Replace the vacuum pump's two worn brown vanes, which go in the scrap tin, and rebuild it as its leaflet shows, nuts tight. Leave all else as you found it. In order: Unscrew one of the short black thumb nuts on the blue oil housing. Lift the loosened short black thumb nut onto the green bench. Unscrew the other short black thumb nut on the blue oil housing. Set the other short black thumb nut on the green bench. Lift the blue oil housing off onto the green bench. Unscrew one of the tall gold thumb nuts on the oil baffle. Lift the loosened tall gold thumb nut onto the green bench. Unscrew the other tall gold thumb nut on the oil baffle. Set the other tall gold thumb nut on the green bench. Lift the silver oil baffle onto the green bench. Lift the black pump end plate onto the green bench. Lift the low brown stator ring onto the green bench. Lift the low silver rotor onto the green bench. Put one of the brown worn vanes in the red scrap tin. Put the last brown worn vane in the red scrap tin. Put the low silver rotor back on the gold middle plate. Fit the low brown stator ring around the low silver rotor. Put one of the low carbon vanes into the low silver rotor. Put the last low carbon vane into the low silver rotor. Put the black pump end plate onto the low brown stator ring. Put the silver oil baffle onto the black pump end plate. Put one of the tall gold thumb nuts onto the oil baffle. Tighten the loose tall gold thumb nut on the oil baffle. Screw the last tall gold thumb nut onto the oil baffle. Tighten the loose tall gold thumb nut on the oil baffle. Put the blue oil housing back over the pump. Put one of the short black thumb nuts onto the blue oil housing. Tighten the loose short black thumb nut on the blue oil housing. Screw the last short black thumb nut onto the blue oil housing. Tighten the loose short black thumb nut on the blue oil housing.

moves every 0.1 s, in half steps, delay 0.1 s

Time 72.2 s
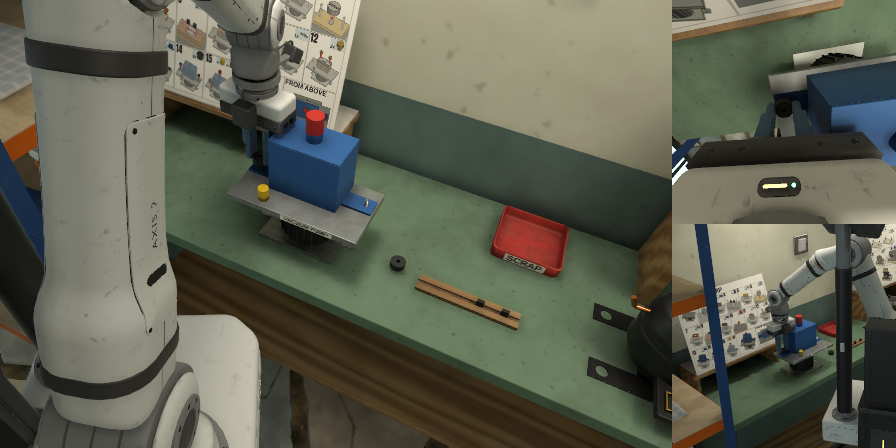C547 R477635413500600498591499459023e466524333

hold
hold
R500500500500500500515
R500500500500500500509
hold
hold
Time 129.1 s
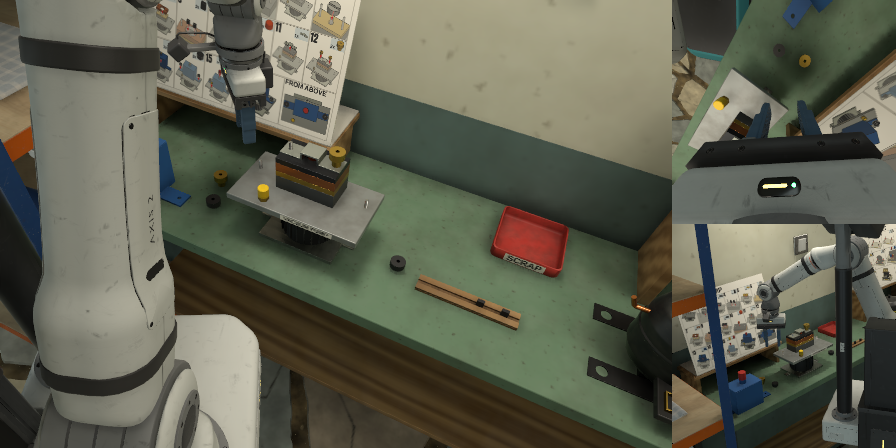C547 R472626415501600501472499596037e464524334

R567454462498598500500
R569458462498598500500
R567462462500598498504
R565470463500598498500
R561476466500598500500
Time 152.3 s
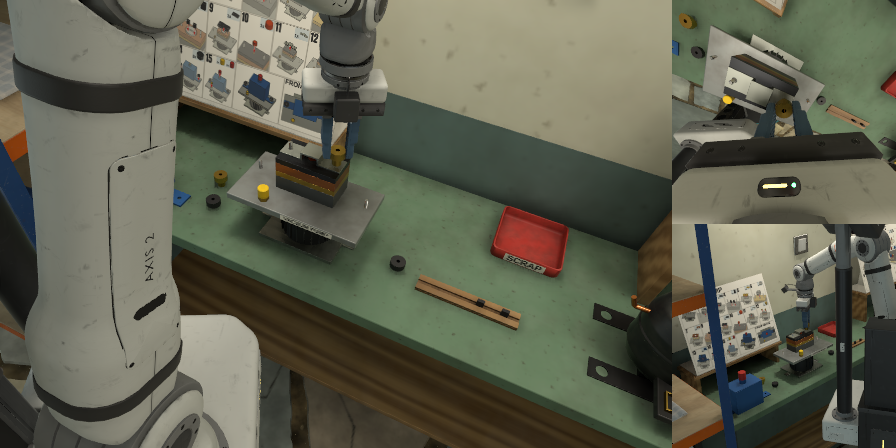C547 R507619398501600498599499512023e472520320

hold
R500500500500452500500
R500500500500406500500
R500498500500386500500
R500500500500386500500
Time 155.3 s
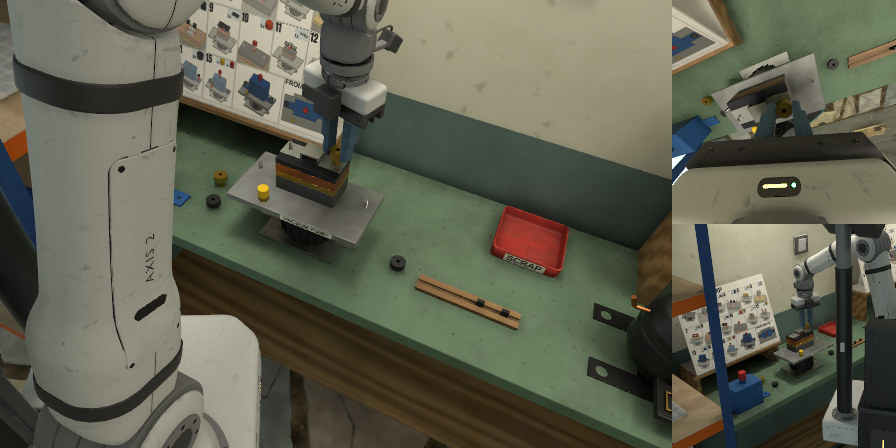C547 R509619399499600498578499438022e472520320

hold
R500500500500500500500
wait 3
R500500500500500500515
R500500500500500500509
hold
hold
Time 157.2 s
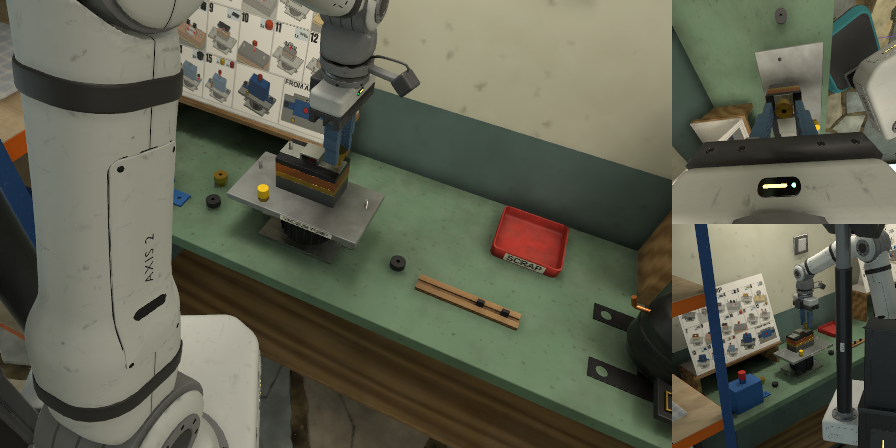C547 R512619396498600501446500416031e472520320

R500498500500616500500
R498500500500616500500
R498500500498618500500
R500500498500618500500
R500500500500616500500
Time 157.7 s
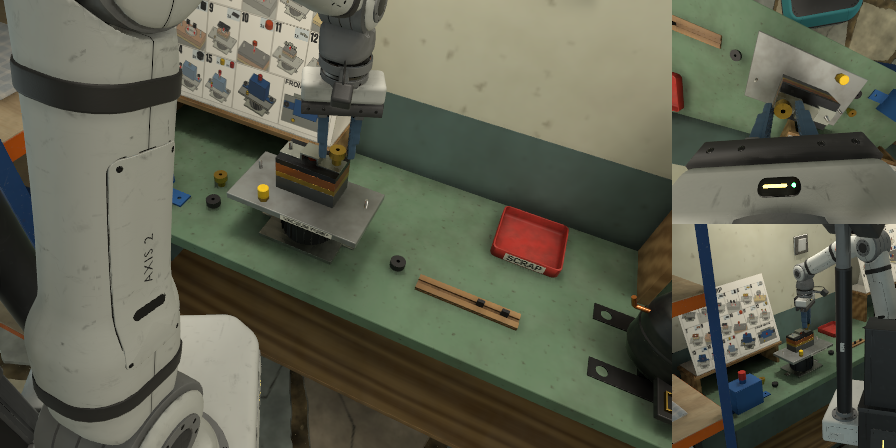C547 R510619394500600501400500507031e472520319

R500500500500616500500
R500498500500616500500
R500498500500618500500
R500500500500618500500
R500502502500616500500
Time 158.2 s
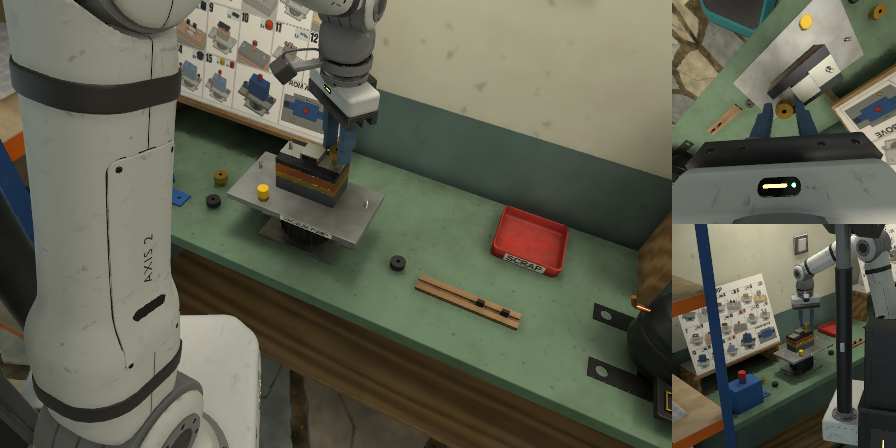C547 R508619394501600501458500591031e472520319

R500500502500616500500
R500500500500616500500
R500500500500614500486
R500500500500578500500
R500500500502534500500
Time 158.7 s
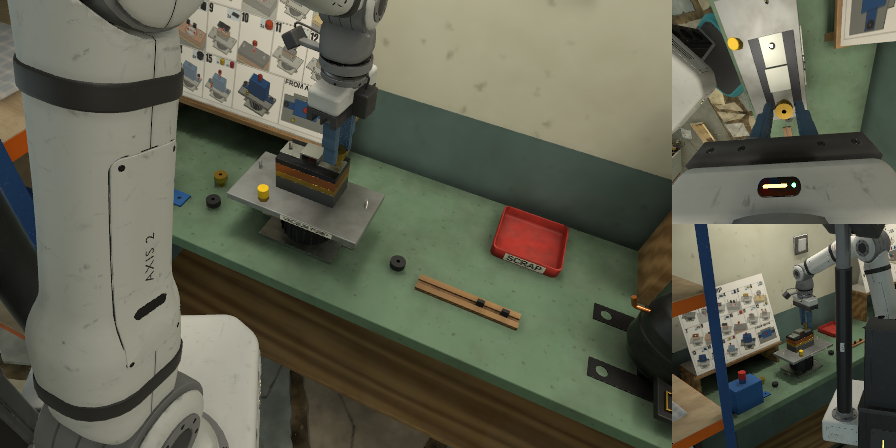C547 R506619396501600499556500583031e472520320

hold
R500500500500500500500
hold
hold
R500500498500450500500
R500500498500402500500
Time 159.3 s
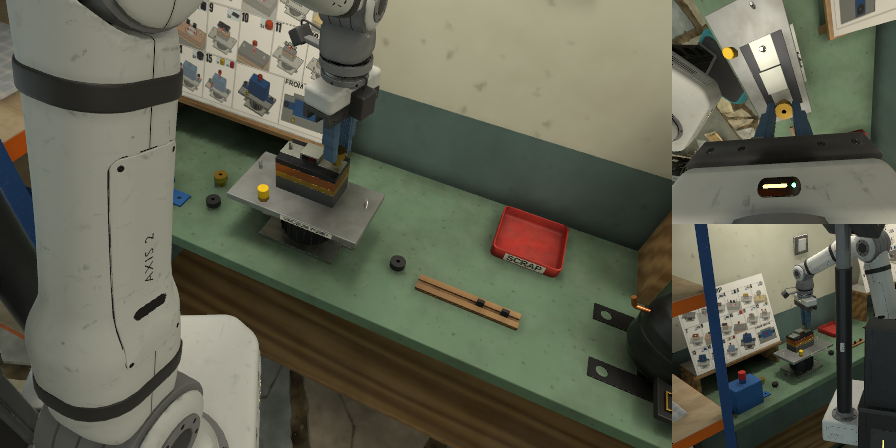C547 R506619396501600499562500579022e472520320

R502500500500382500500
R502500500500382500500
R502500500500382500500
R502500501500380500500
R502500501500380500500
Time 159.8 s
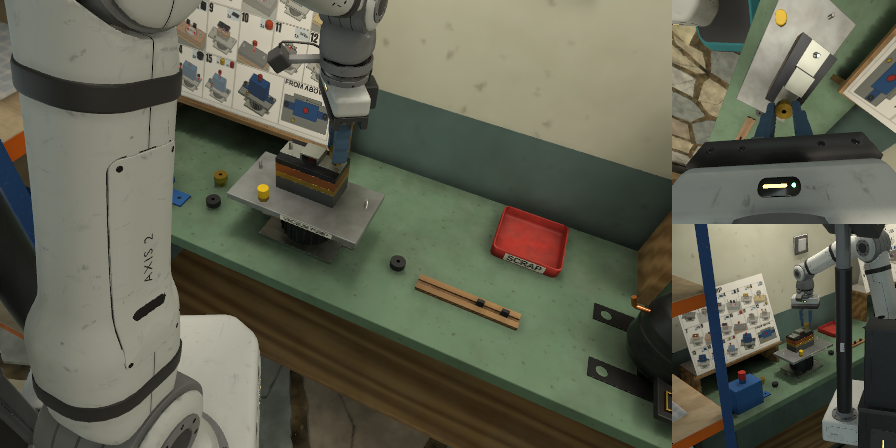C547 R508619394501600501468499595022e472520320

R502500501500380500500
R500500502500380500500
R500500502500380500500
R500500502500380500500
R500500502500380500500
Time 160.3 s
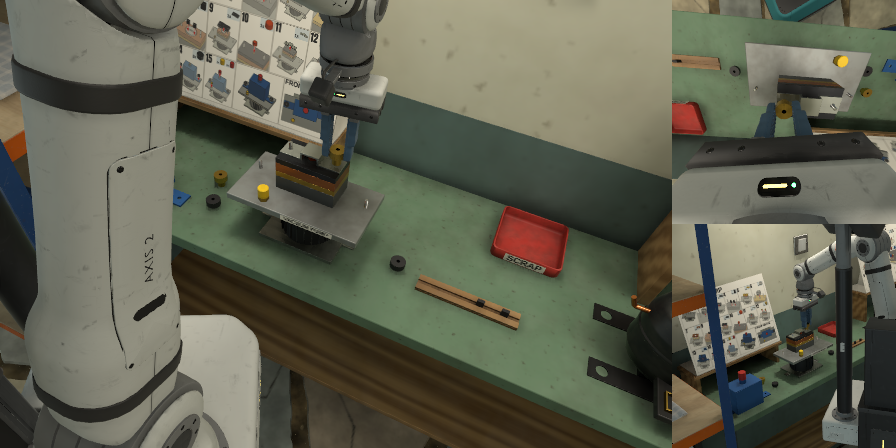C547 R510619394500600501401499514022e472520320

R500500502500382500500
R500500502500382500500
R500500502500380500500
R500500502500380500500
R500500500500380500500
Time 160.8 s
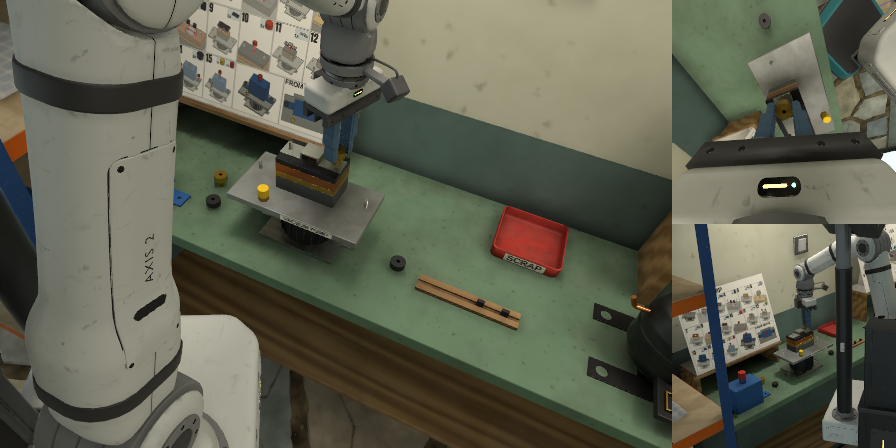C547 R512619396499600500442499419022e472520320

R500500500500380500500
R500498500500380500500
R500496500500388500500
R500494498500430500500
R498494499500474500500
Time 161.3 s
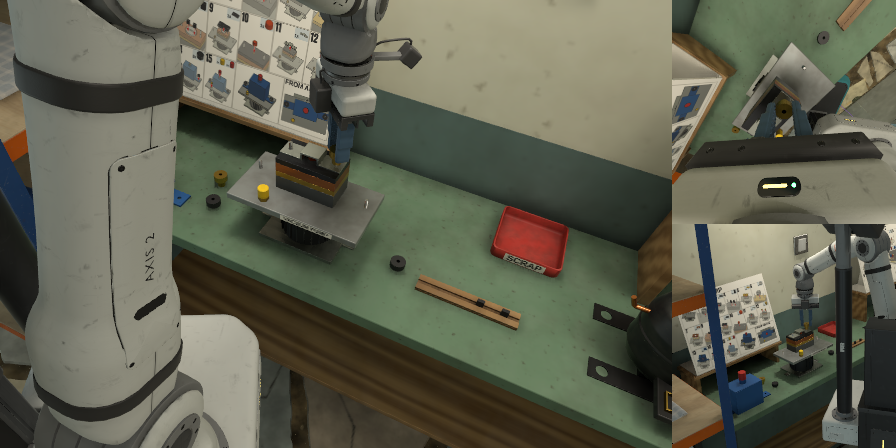C547 R511619399499600499544499410022e472520320

hold
hold
hold
R500484500
R506472499500502500500
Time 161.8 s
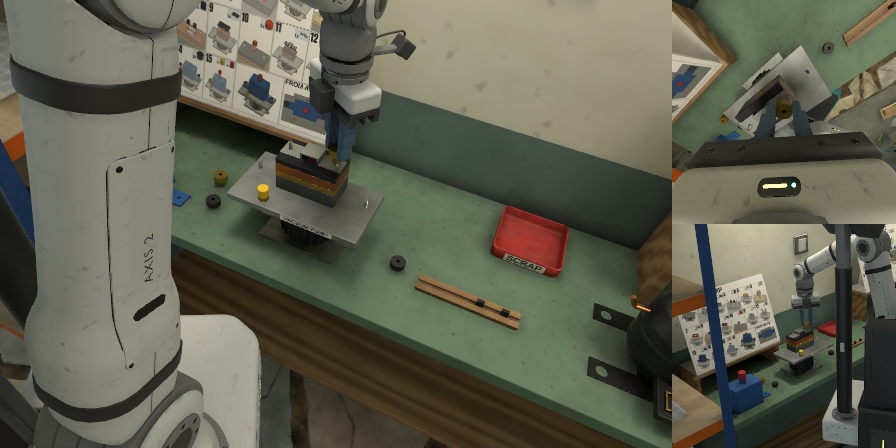C547 R510618399499600499554499416022e472520319

R521476493500510500500
R542490485500520500500
R565510479500532500500
R584528474500542500500
R596548471500550500500
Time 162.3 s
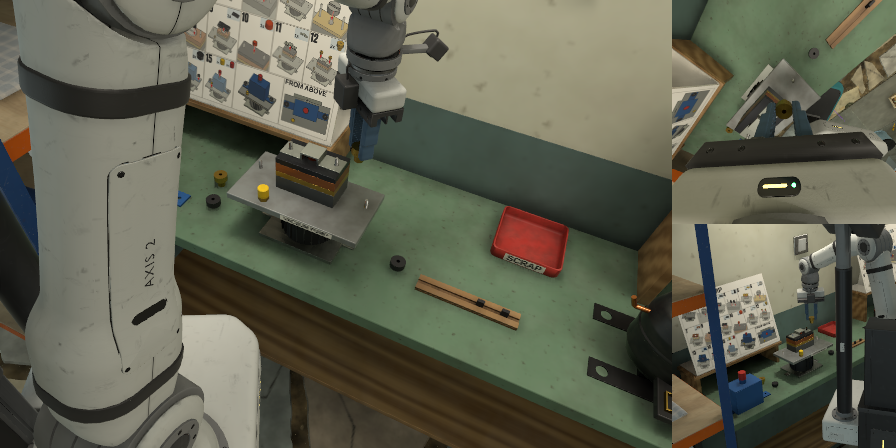C547 R521615395499600499538500408022e474520318

R601562468500552500500
R601572466500552498500
R599576466500552498500
R595584467500550498500
R591590467500548498500
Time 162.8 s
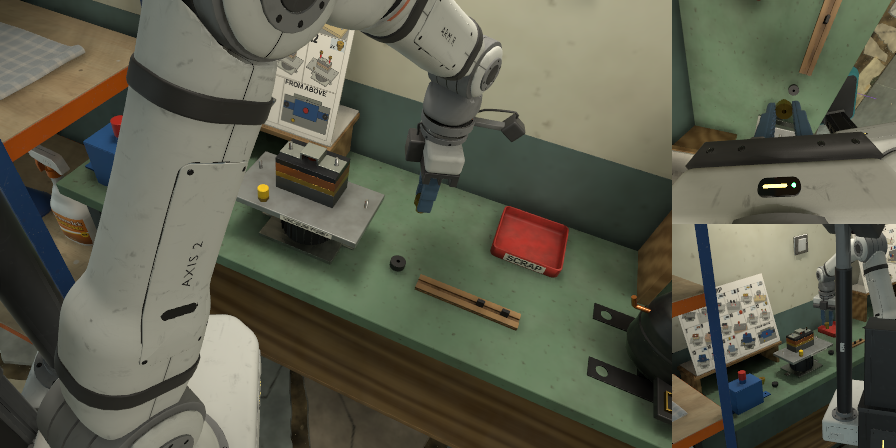C547 R548633386498600500492499400022e488525325

R580594467500542498500
R569592470501536498500
R549582481501524498500
R530566495500514498500
R513544501
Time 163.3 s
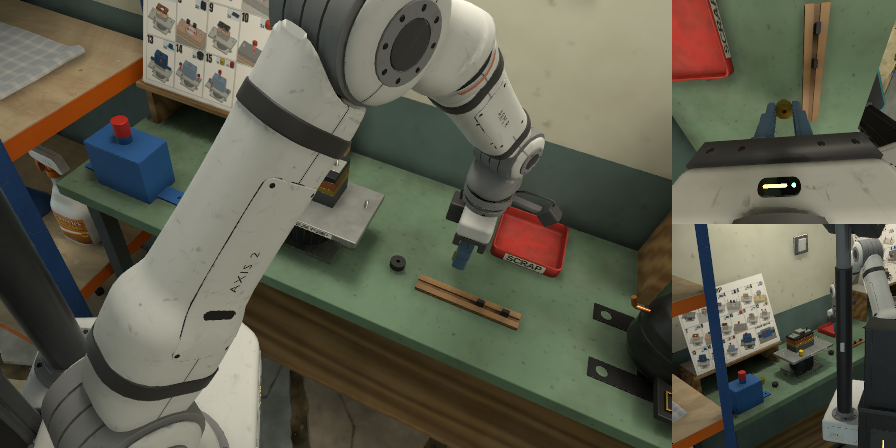C547 R566656378498600500461500408022e506536332

R502524500500502500500
R500510498
R500502500500500500515
R500502500500500500500
hold
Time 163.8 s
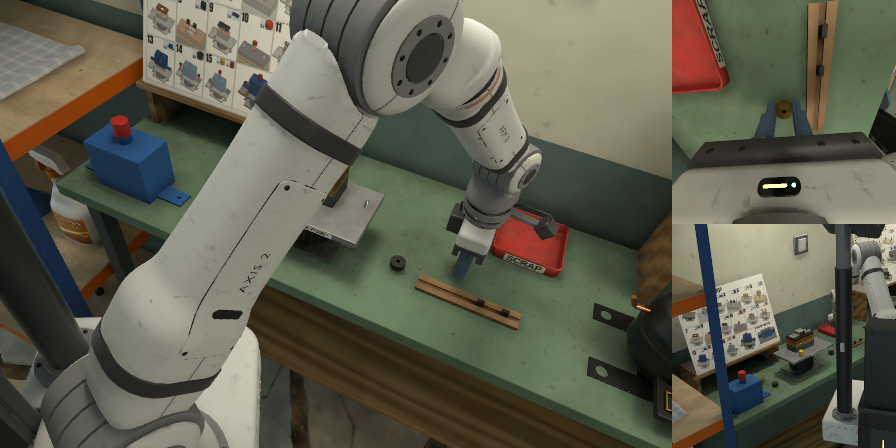C547 R567661378498600500459499409022e510539334

hold
hold
hold
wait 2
R499480502
R495460503
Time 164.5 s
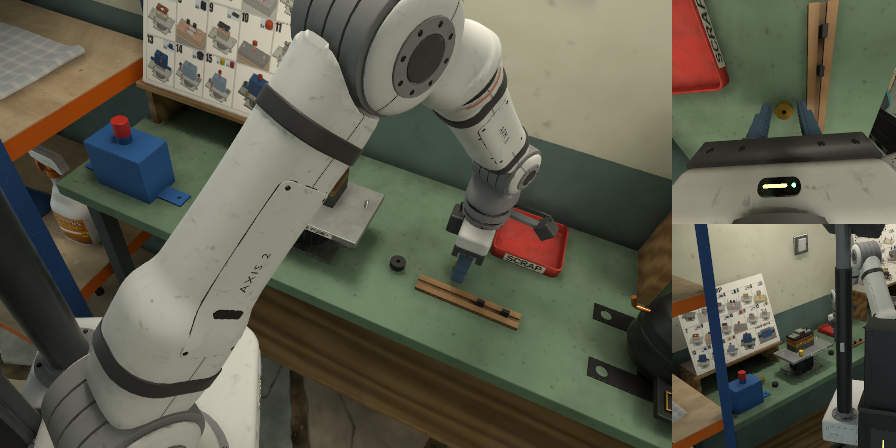C547 R567661378498600500459499409037e510539334

R483436506
R468422512500500500505
R447412520
R428412527500500500503
R409416533
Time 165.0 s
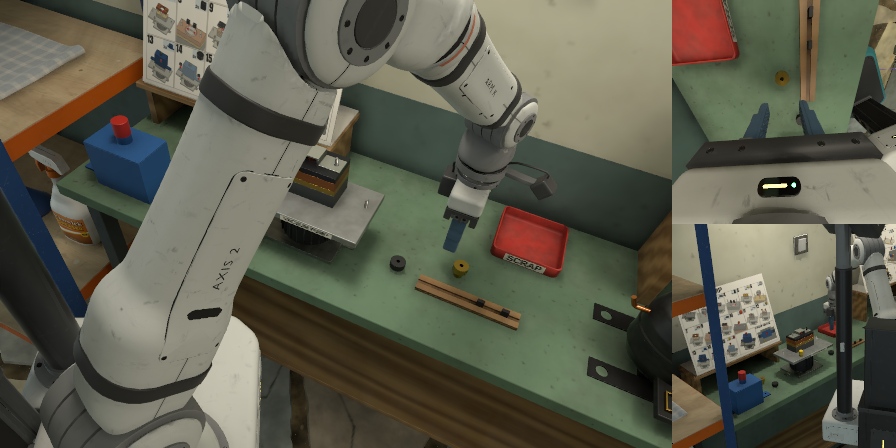C547 R559642381499600500459500409042e500531329

R398424536
R393434536
R395440535500500502503
R392446538
R389450543
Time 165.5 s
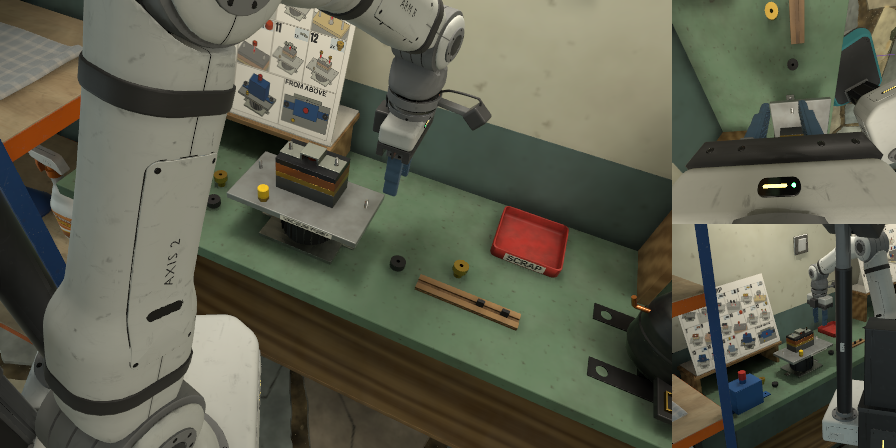C547 R532624391499600501459500409042e481523323

R391458542
R398468538
R415486532
R436502525
R464524513
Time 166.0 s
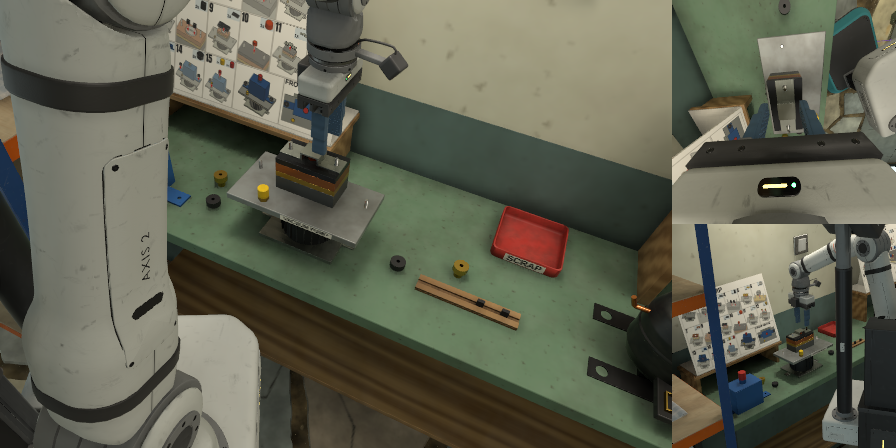C547 R506616400499600500459500409043e471520319

R484536504
R496534501
R498522500
R498512500
R498506500500500500478
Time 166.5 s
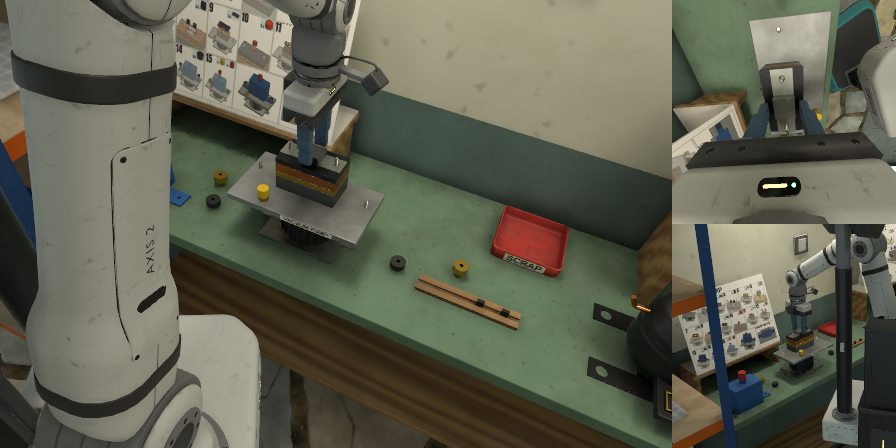C547 R502623401498600501459500409043e470521322

hold
hold
hold
hold
hold
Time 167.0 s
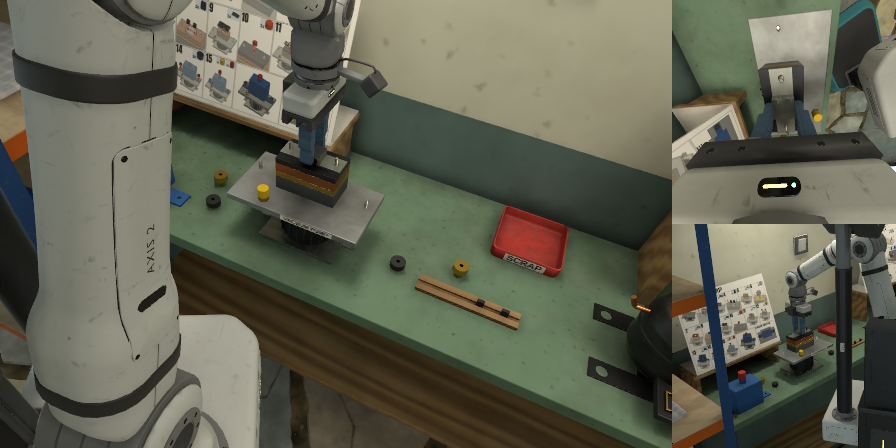C547 R502623401498600500459500409029e471521323

R502500500500500500491
hold
R500500500
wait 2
R500482500
R502466500
R508458498
R518460497
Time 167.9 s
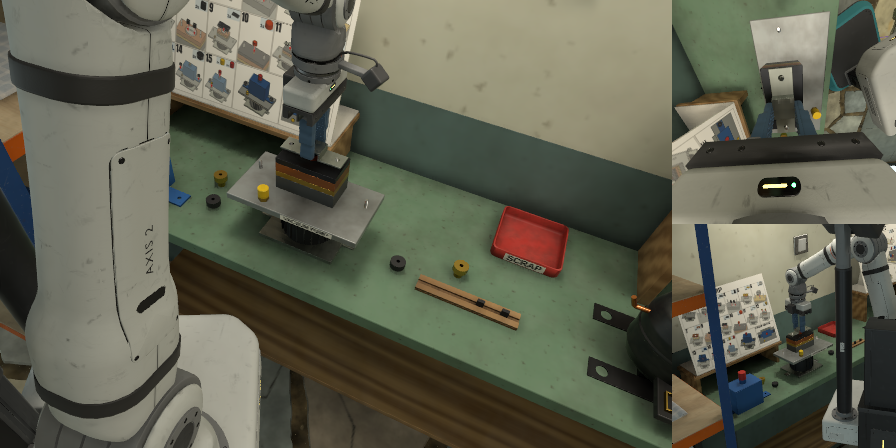C547 R502620401498600500459500409029e470520321

R542468493
R565478489
R591494485
R607510483
R614534479
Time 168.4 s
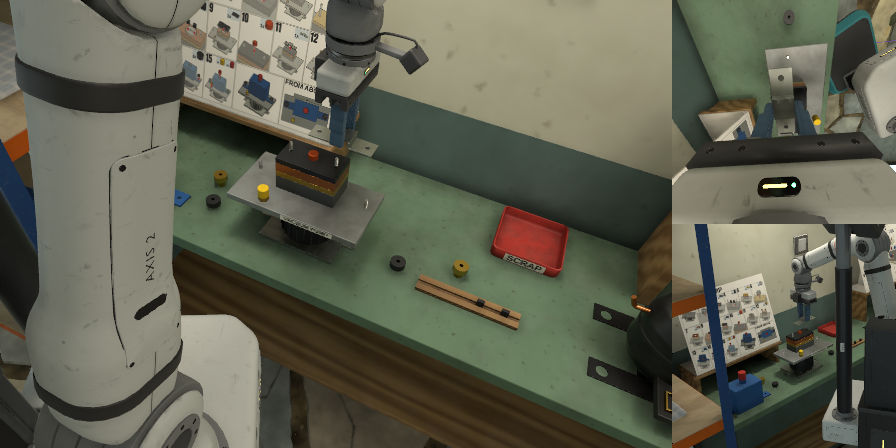C547 R516613399498600501459500409029e473521321

R612554478
R600572481
R585586484
R567602489
R552612493
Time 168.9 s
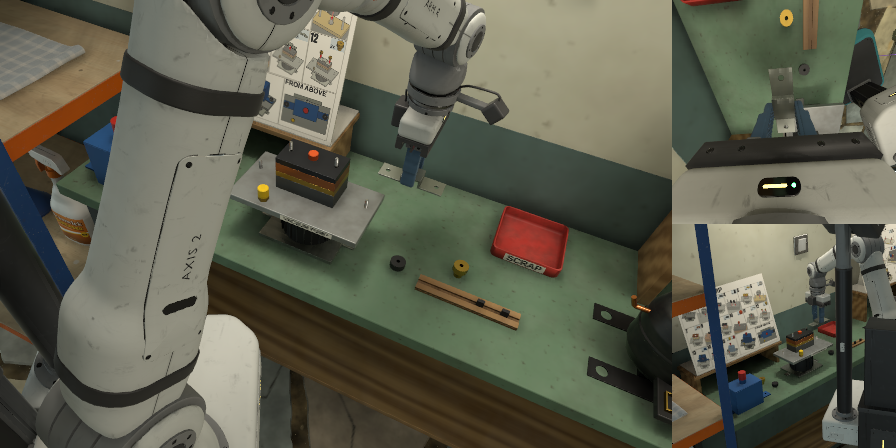C547 R543628394498600500459499409029e488527329

R532614496
R514608498
R502592500
R498574499
R496548499
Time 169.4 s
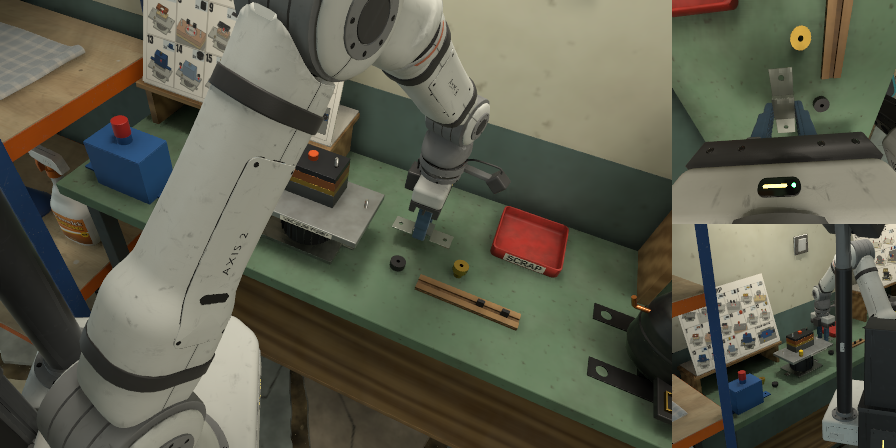C547 R551656393498600500459499409029e500536339

R496526499
R496510499
R498504500500500500514
R500500500500500500513
hold
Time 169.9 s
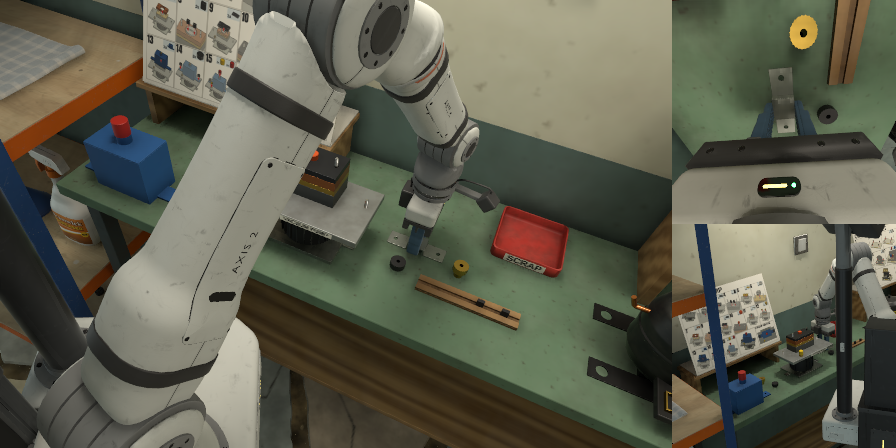C547 R550664393498600500459500409029e503539342

hold
hold
hold
R500482500
R500462500
R496434499
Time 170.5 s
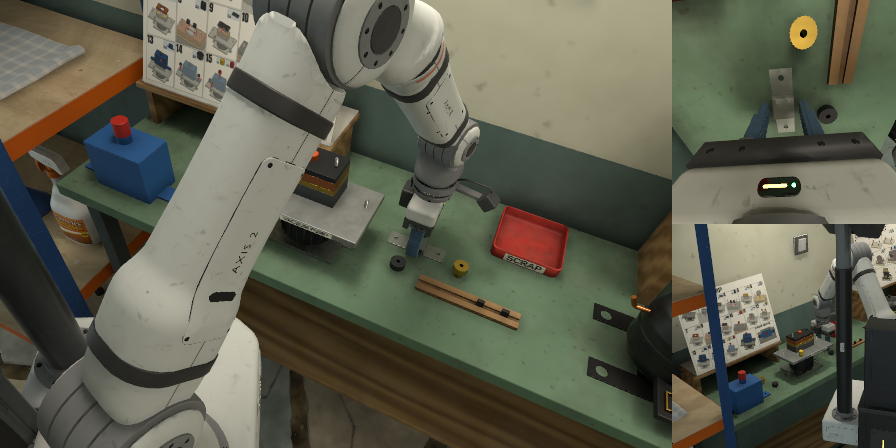C547 R550662393498600500459500409042e502538341

R487414499500500500507
R478394502
R464384505500500500513
R443386511
R421398514498500500510
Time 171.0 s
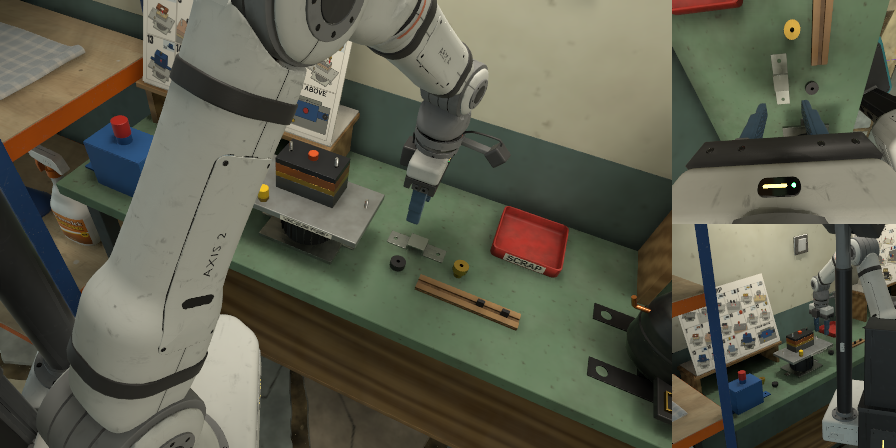C547 R546639393499600501459500409054e492529332

R403418517
R391436520500500500508
R383458520
R383478518
R399500516
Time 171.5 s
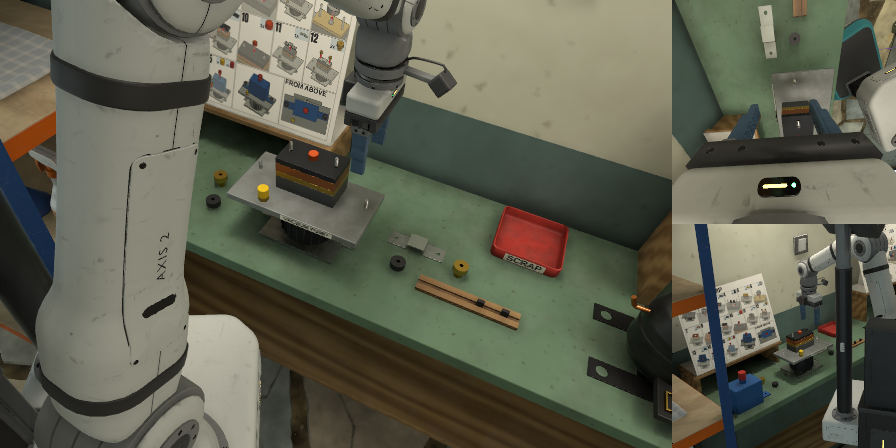C547 R520618398500600501459500409071e475521322

R419516513
R451532509
R476540504
R494536501
R500524502
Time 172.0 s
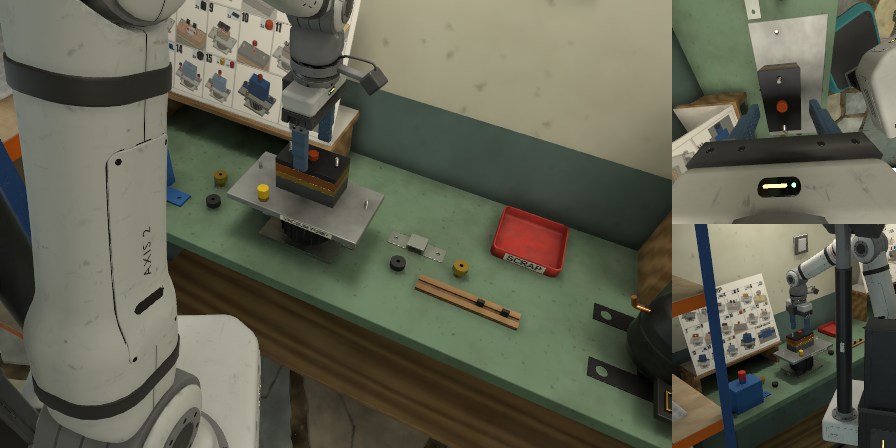C547 R502623400499600500459500409071e470521322

R502512501
R500506502500500502476
hold
R500500500
hold
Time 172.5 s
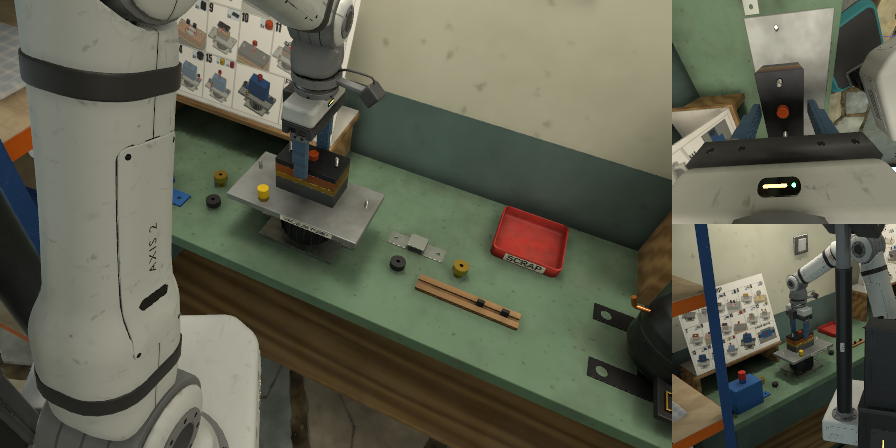C547 R502627401498600501459500409062e471521324

hold
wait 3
R500482498
R498464500
R498448500
R505446503
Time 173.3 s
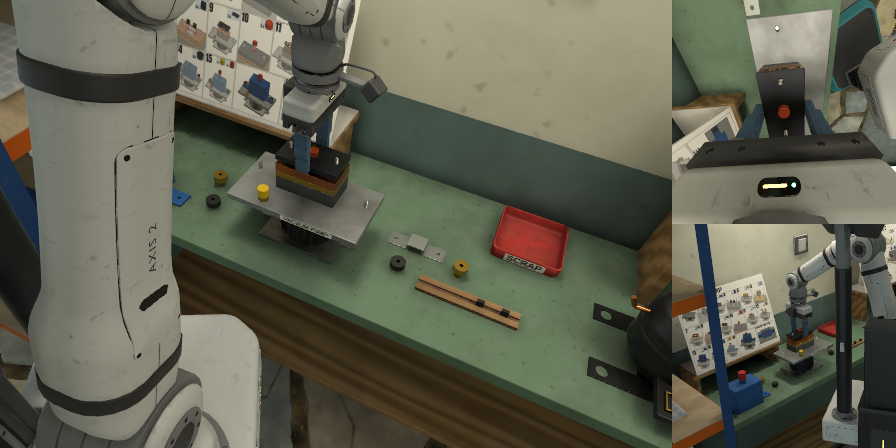C547 R502624401498600500459500409057e471521322

R523456511
R544468520
R568488532
R587508540
R595534542
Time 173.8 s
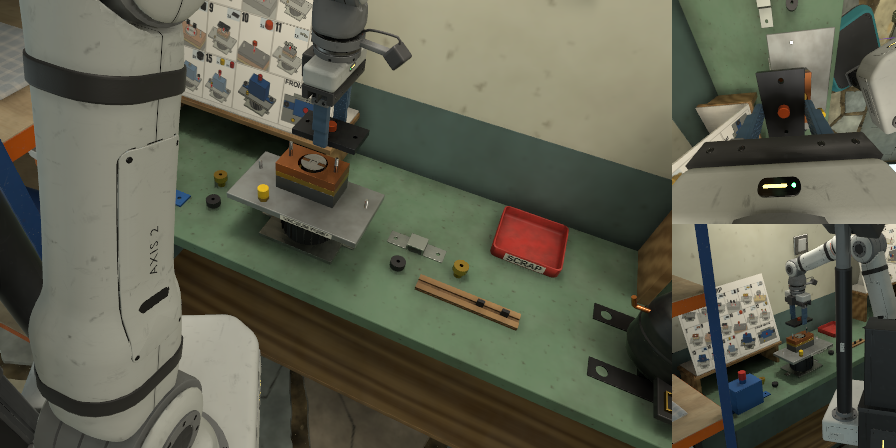C547 R511614405498600500459500409057e473522324

R597556541500500498500
R590574537
R583588533
R569600528
R553608523
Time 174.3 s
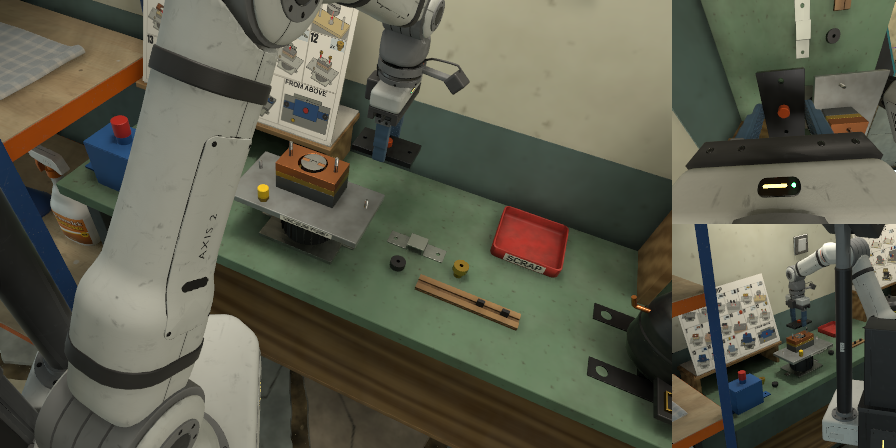C547 R535631415498600500460499409057e488533342

R535610516
R519602512
R508584506
R499566504
R496540501
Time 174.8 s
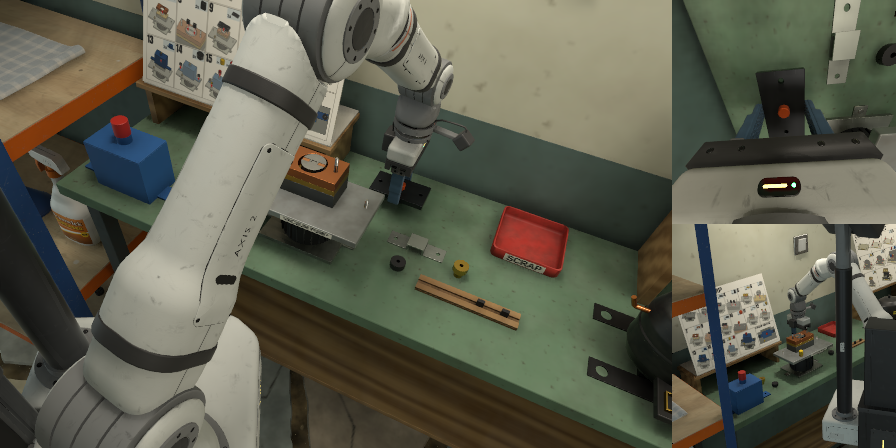C547 R544658419498600500459499409057e499546354

R497520497
R499506496
R499504496500500500514
R498500500500500500512
hold
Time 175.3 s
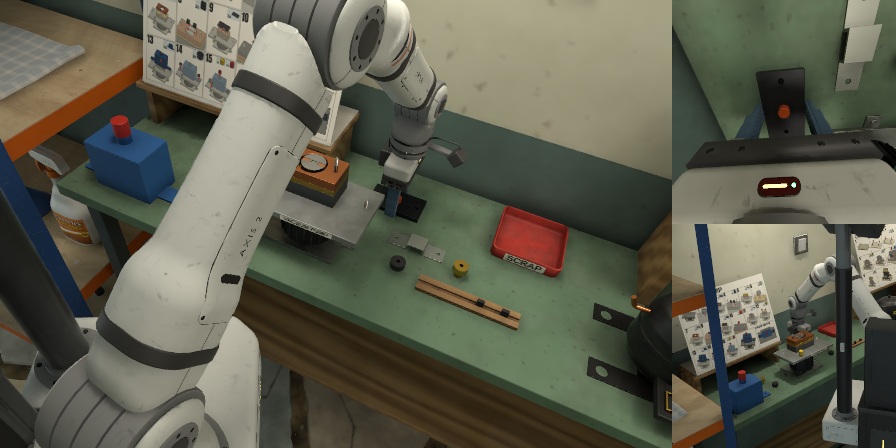C547 R544665419499600501459500409057e500548356

R500500500
hold
hold
hold
R500484500
R500464500
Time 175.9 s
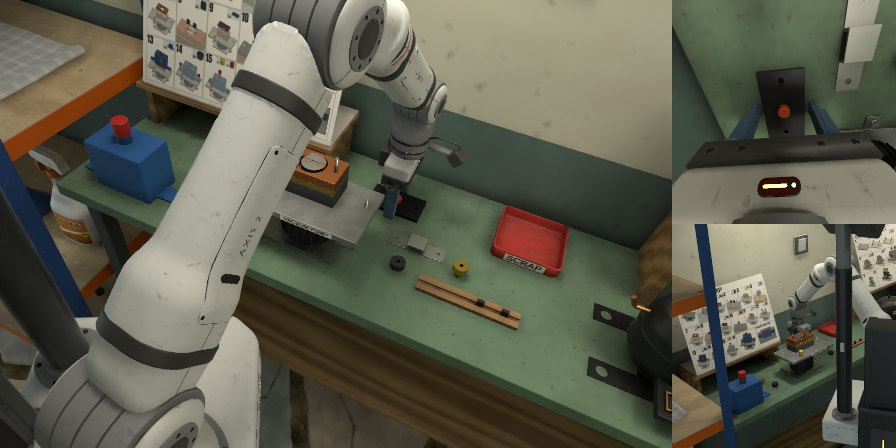C547 R544664419499600500459500409069e500548356

R498440500
R494424500
R487404499
R480392495500500500504
R468390488
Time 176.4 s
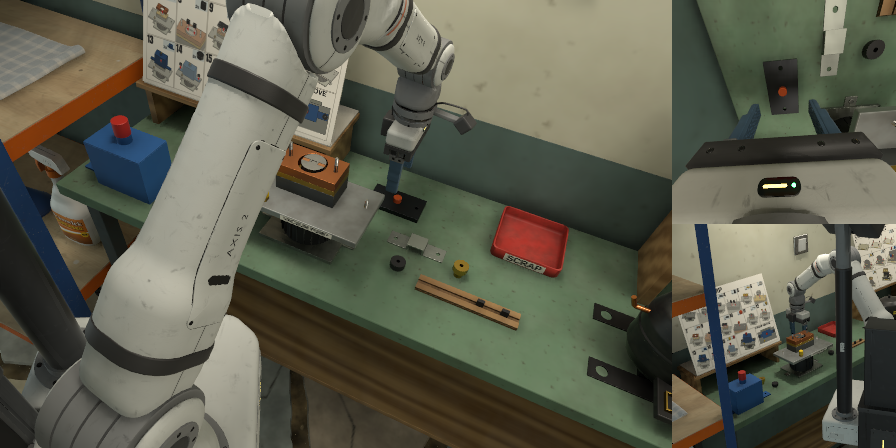C547 R542645419499600500459500409069e496541350

R455394478
R439404472498500500497
R426414467
R411434461
R404454456
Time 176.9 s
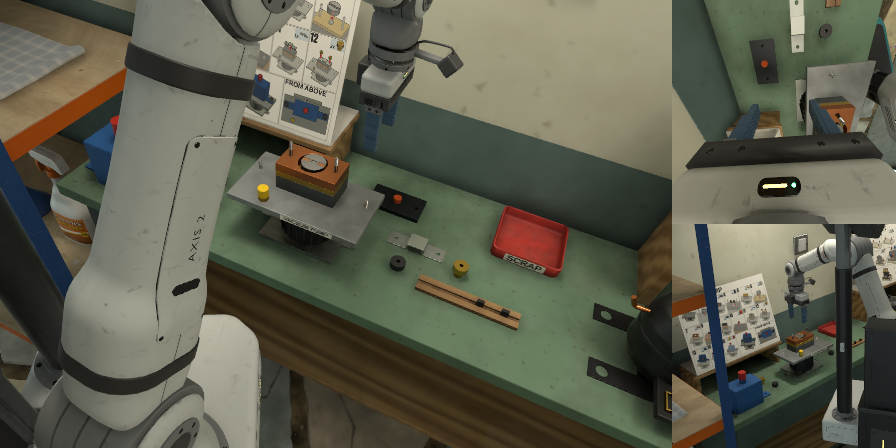C547 R527619413499600500459500409070e484529337

R403484453
R411510457
R431532466
R453544477500500502504
R476552488
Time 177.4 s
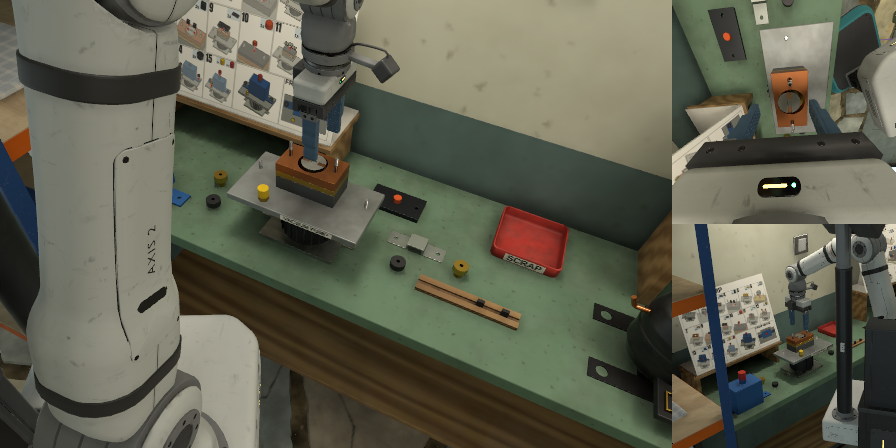C547 R505620402499600500459500409070e471521323

R490552494
R497538497498500500497
R500520498
R500508500
R500504500500500500475
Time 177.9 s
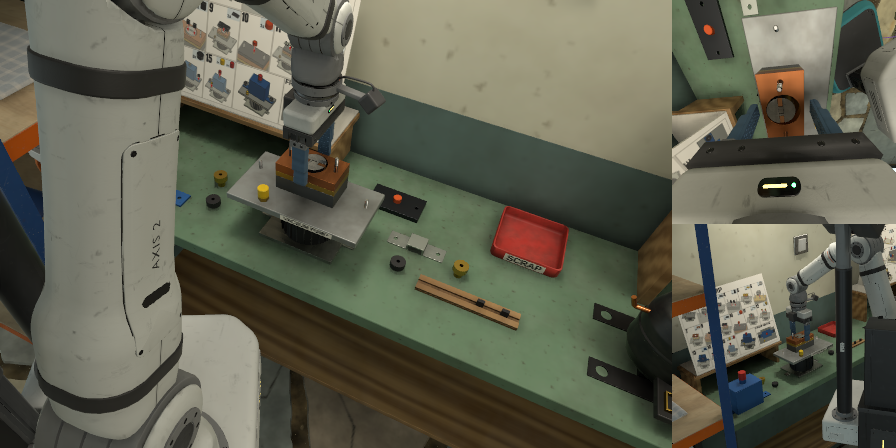C547 R503630401499600500459499409071e472522325

hold
hold
hold
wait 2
R498482500
R496464501
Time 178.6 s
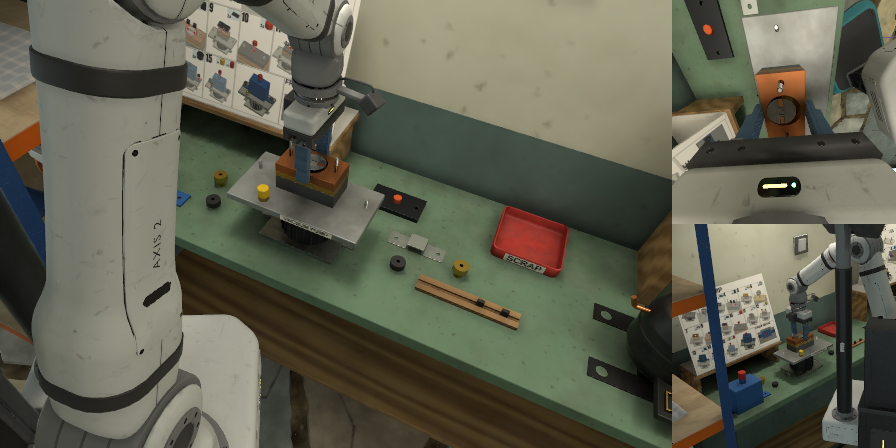C547 R503630401499600500459499409058e472522325

R499448502
R500444502
R505444503502502501500
R515448500502508501500
R535460501500522500500
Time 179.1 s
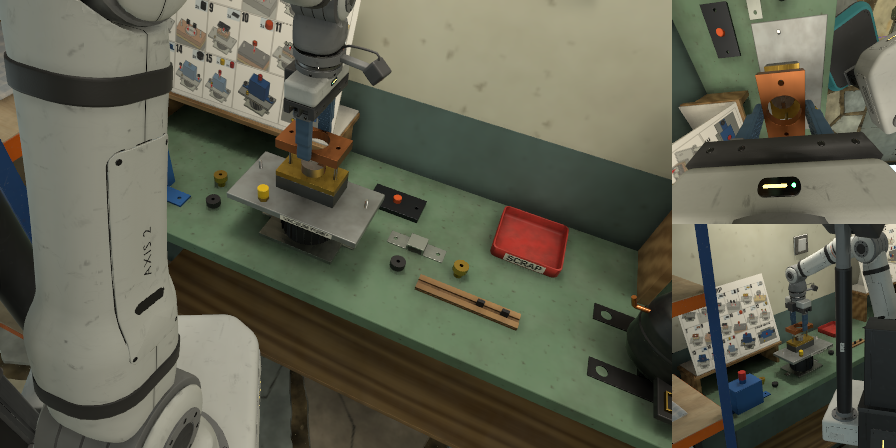C547 R503617401498600500458500409058e470520321

R556476502500538500500
R583504508500554500500
R600526514500564500500
R614542518500570498500
R618548517500572498500
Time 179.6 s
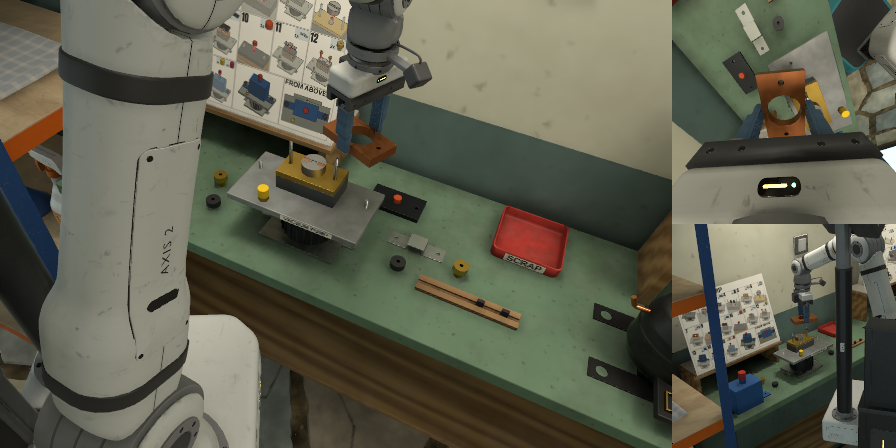C547 R523618402498600501423499436058e477523325

R613556514500572500500
R604562513500570500500
R600564514500568498500
R599566514501566498500
R594574513501562498500
